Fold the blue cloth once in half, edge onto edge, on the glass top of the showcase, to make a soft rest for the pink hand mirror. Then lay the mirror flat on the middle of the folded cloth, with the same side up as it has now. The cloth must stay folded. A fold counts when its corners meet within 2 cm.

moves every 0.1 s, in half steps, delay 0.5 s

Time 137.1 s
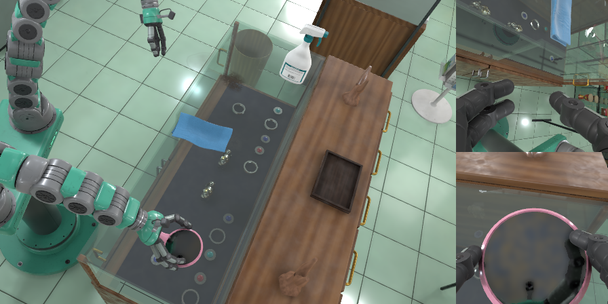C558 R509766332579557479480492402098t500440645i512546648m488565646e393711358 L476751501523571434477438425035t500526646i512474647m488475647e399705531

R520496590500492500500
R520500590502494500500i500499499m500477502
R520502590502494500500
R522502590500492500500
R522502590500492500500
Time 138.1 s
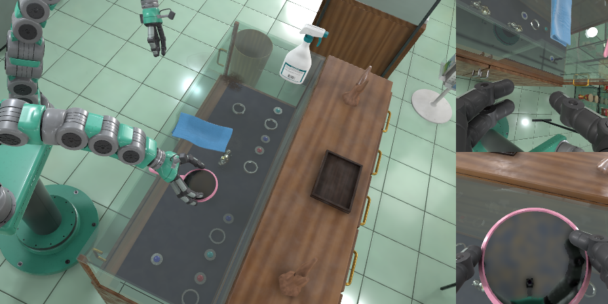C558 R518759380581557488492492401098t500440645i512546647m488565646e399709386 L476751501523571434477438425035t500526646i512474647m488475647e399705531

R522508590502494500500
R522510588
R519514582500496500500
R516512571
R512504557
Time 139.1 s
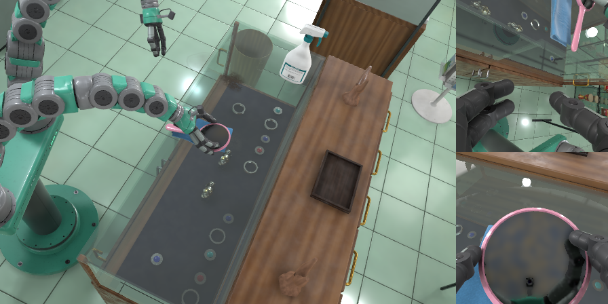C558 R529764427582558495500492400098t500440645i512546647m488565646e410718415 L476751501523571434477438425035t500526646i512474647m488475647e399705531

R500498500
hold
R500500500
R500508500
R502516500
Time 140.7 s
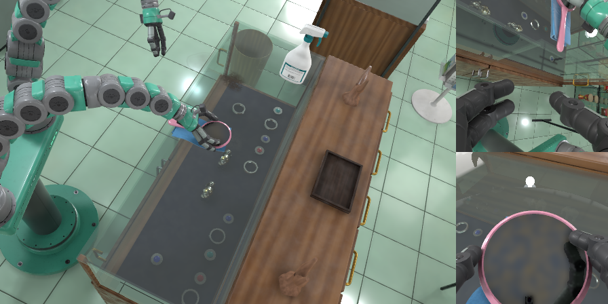C558 R531774434582557497501493400098t500440645i512545647m488565646e413724421 L476751501523571434477438425035t500526646i512474647m488475647e399705531

Rt500499500i500501500m500501500
Rt500499500i500502500m500501500
Rt500498500i500503500m500501500
Rt500498500i500503500m500502500
Rt500495500i500508500m500505500
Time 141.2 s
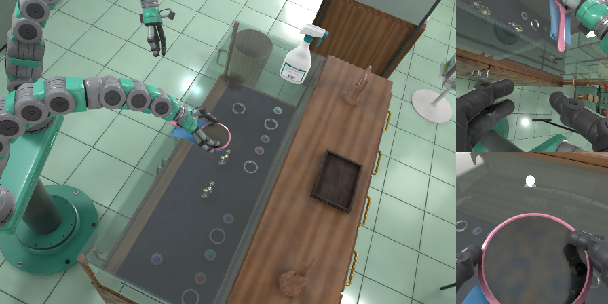C558 R531776434582558497501493400098t500440645i512545647m488565646e414725421 L476751501523571434477438425035t500526646i512474647m488475647e399705531

Rt500491500i500518500m500508501
Rt500492501i500522500m500505501
Rt500494500
Ri500508499m500499501
Rt500499500
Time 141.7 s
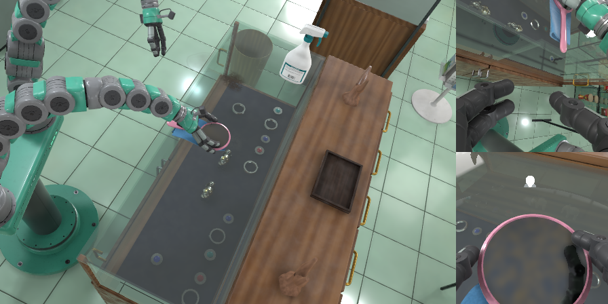C558 R531776434582557497501493400107t500436645i512550647m488570645e414725421 L476751501523571434477438425035t500526646i512474647m488475647e399705531

Rm500498500
Rm500497500
hold
hold
R498486500t500498500i500502500m500502500
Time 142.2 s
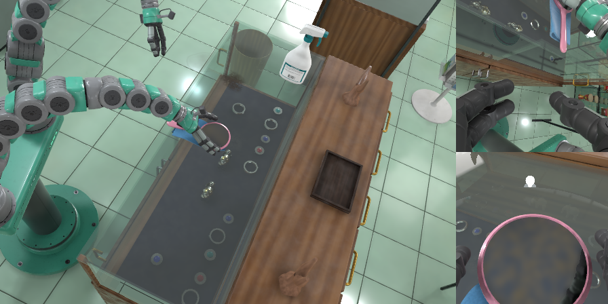C558 R531776434582557497501493400126t500427645i512571647m488575646e414725421 L476751501523571434477438425035t500526646i512474647m488475647e399705531

R492470499
R483452496
R475440489e474462481
R461434476500500500500
R450436463500498500500
R444442450500496500500
R443460438
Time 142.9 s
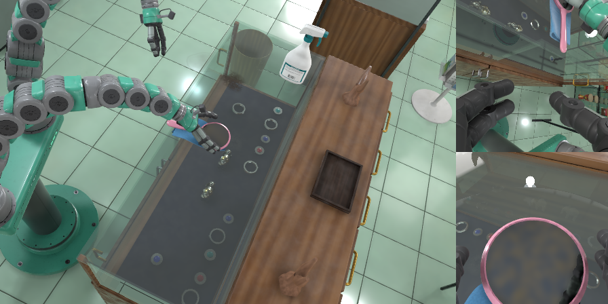C558 R530773434582557497501493400126t500425645i512573647m488574646e413724421 L476751501523571434477438425035t500526646i512474647m488475647e399706531

R446472428500496500500
R451478421500494500500
R455490416498494502500
R461490416498494502500
R467496423500494502500
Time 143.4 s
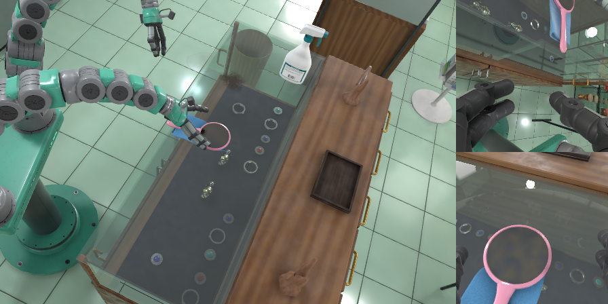C558 R520757426582557498503493400126t500425645i512574647m488574646e401712412 L476751501523571434477438425035t500526646i512474647m488475647e399706531

R475496434500496500500
R483498452500498500500
R490502467500498502500
R494502485
hold
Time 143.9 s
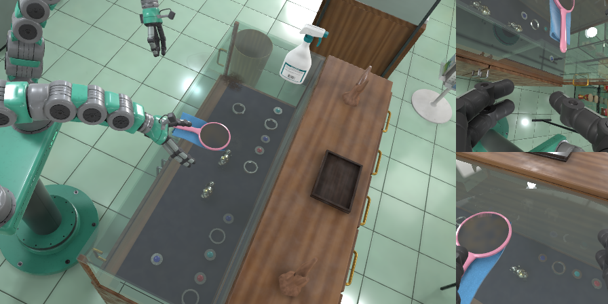C558 R507752405582557503508493401126t500425645i512574647m488574646e388704393 L476751501523571434477438425035t500526646i512474647m488475647e399706531

hold
hold
hold
hold
hold
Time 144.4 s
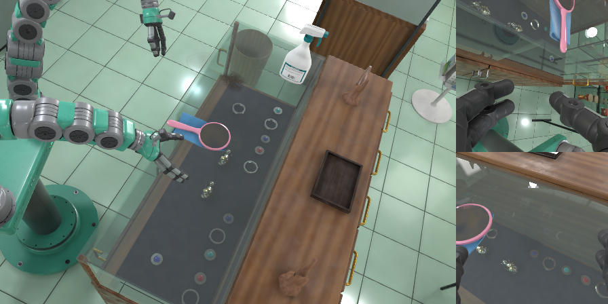C558 R503751394582557505511493401126t500425645i512574647m488574646e383703381 L476751501523571434477438425035t500526646i512474647m488475647e399706531

hold
hold
hold
hold
hold
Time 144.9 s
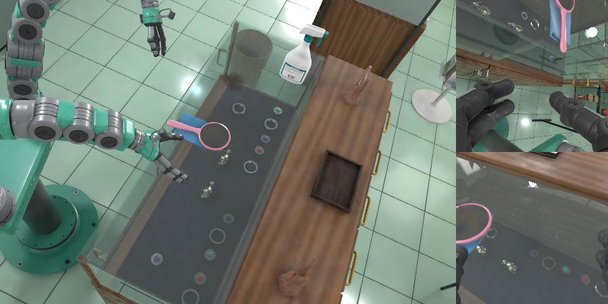C558 R503751394582557505511493401126t500425645i512574647m488574646e383703381 L476751501523571434477438425035t500526646i512474647m488475647e399705531

hold
hold
hold
hold
hold
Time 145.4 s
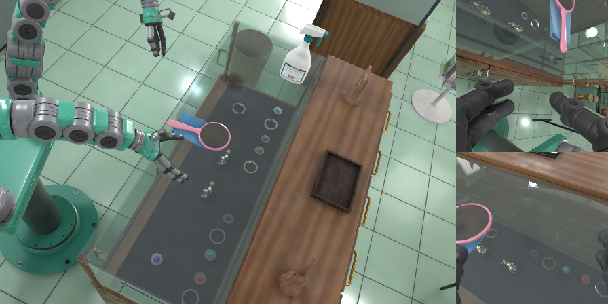C558 R503751394582557505511493401126t500425645i512574647m488574646e383703381 L476751501523571434477438425035t500526646i512474647m488475647e399705531

done
